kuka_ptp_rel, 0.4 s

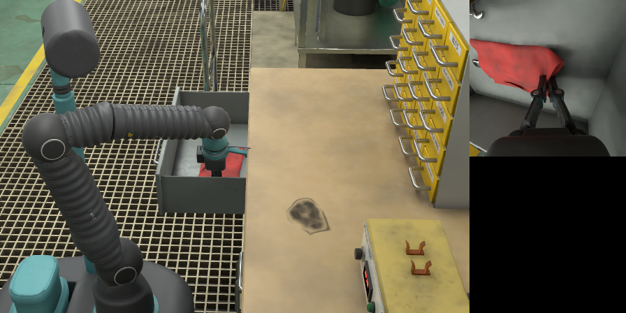R joints -28 -20 126 17 66 22, 299 201 33, 0 31 -95, 0 -95 -31, 3. Torso joints 152. Camera 402 -1144 1044, -3 82 -57, 100 4 0

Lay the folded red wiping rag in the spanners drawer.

PTP_REL {A1 0.80, A2 -0.57, A3 0.39, A4 -0.16, A5 0.30, A6 -0.64}
GRIP(33.8)
